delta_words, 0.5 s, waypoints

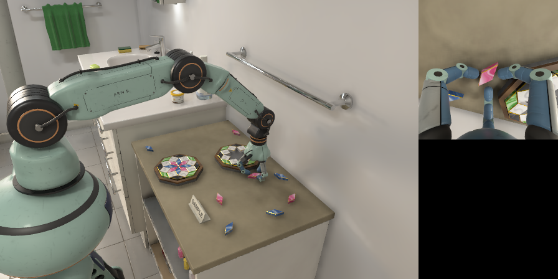R 170 728 966, 0 100 0, -37 0 93, 37, tips 0 -27 133, 23 13 132, -23 14 133. Base. Camera 732, 0 51 86, 100 1 0

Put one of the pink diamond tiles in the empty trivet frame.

R left 2 near 2 tipaway 0 open 1t500500500i500500500m500500500 B500500500
